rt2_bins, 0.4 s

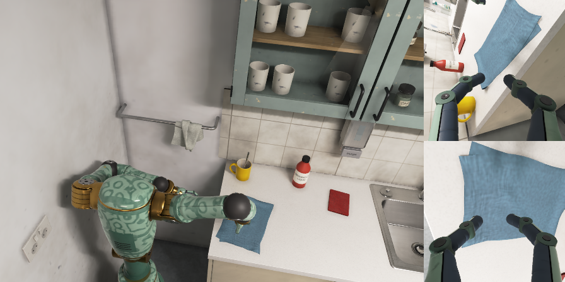R 169 -406 112, 35 9 -93, 93 2 36, 22, tips 0 -17 96, 0 16 97. L 243 -209 145, 5 -89 -45, -39 40 -83, 17, tips 0 14 96, 0 -14 97. Camera -732 -383 1307, 77 9 -64, 16 -99 5

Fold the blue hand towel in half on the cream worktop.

0 142 157 106 127 186 126 188 128 128 128 128 128 128 128 128 128 128 128 128 202 128 128 128 128 128 128
